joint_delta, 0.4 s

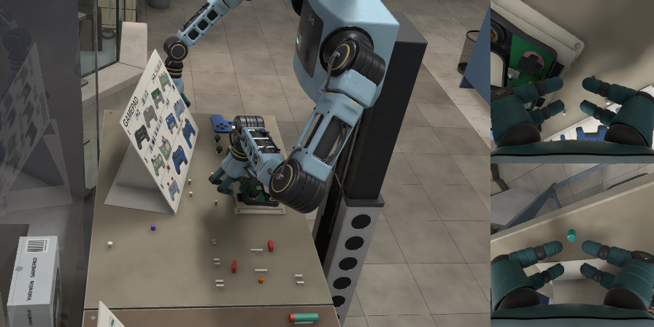R joints 60 64 -106 81 98 -38 -151, 425 -363 15, 8 23 -97, -94 33 0, 22, tips 19 -19 109, 19 19 109, -19 19 109, -19 -19 109. L joints 29 36 -85 117 29 -77 -68, 263 51 42, 7 -12 -99, 87 49 0, 22, tips 19 19 109, 19 -19 109, -19 -19 109, -19 19 109. Torso joints 891. Base. Camera 520 1326 1069, -18 -79 -58, -98 13 12

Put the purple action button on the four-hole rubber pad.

R500500500500500500500501t500500500i500500500m500500500r500501501 L544675514522612634293501t500500500i500500500m500500500r500500500
